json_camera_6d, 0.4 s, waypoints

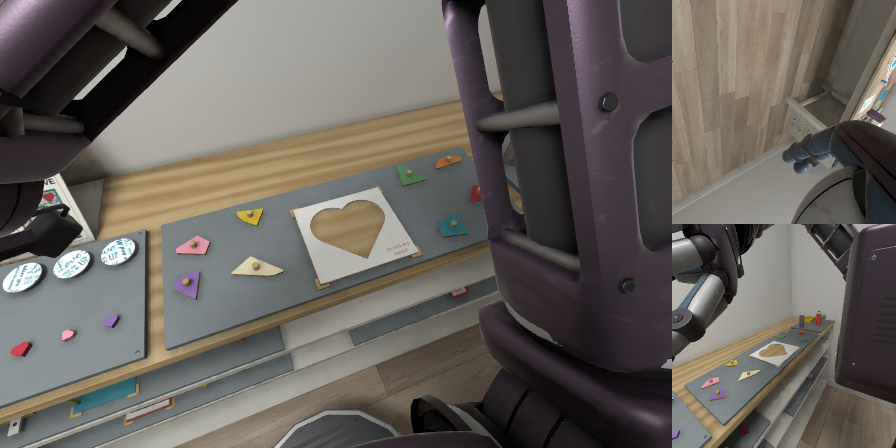R -298 118 154, -93 24 27, 21 97 -15, 81, tips 13 -11 103, 20 89 104, 5 90 105, -8 34 56, -18 32 50. Base. Head -22 52. Camera 524, 0 -62 -79
{"arm": {"position": [-0.298, 0.118, 0.154], "rotation": [0.294, 0.080, 0.953, 0.211, 0.966, -0.147], "gripper": 0.081, "thumb": [0.013, -0.011, 0.103], "index": [0.020, 0.089, 0.104], "middle": [0.005, 0.090, 0.105], "ring": [-0.008, 0.034, 0.056], "little": [-0.018, 0.032, 0.050]}, "base": [0.000, 0.000, 0.000], "head": [-0.383, 0.908]}

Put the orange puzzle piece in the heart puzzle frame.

{"arm": {"position": [-0.293, -0.014, 0.270], "rotation": [0.235, 0.972, 0.015, -0.826, 0.208, -0.524], "gripper": 0.081, "thumb": [0.013, -0.010, 0.103], "index": [0.020, 0.089, 0.104], "middle": [0.005, 0.090, 0.105], "ring": [-0.009, 0.034, 0.056], "little": [-0.018, 0.032, 0.051]}, "base": [0.000, 0.001, 0.000], "head": [-0.382, 0.908]}
